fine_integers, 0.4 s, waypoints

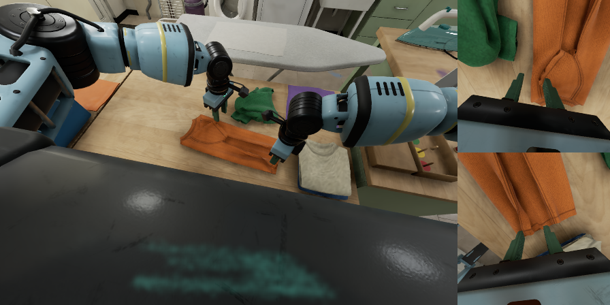R 416 -102 856, 0 1 -100, 92 -39 0, 40. L 551 125 860, 0 0 -100, -93 38 0, 40. Base. Head 11 63. Camera 162 13 1321, 45 9 -89, 20 -98 0
41573,-10197,85606,-26167,-17277,-144,3974,55135,12500,85988,-17512,26023,17,4003,0,0,0,2006,10982

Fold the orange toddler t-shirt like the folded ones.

40540,-9726,85623,-29383,-10826,-669,4030,53804,6822,86117,-11657,29113,7,4003,-12,0,0,2033,10982
